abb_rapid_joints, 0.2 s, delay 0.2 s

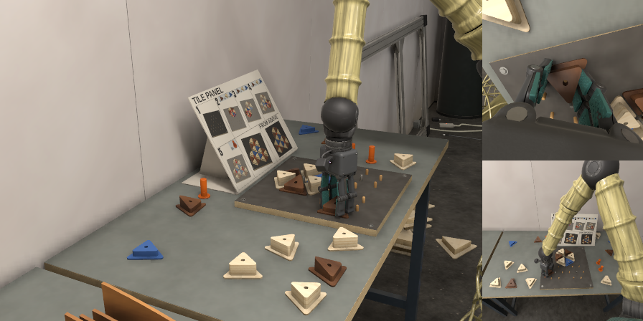R joints 140 16 8 127 -52 -22 38, 575 -229 43, -1 0 -100, 16 -99 0, 45. Torso joints 662. Base. Camera 1254 822 625, -35 -87 -35, -92 38 -3
MoveAbsJ [140.0,15.8,8.5,127.0,-52.4,-22.1,37.7], vmax, fine, tool0;
g_MoveTo 45.4;
Set_torso [662.4];
Set_base [0.0,0.0,0.0];

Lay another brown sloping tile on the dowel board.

MoveAbsJ [139.7,15.3,8.4,127.1,-52.6,-21.6,38.1], vmax, fine, tool0;
g_MoveTo 55.6;
Set_torso [663.3];
Set_base [0.1,0.0,0.0];
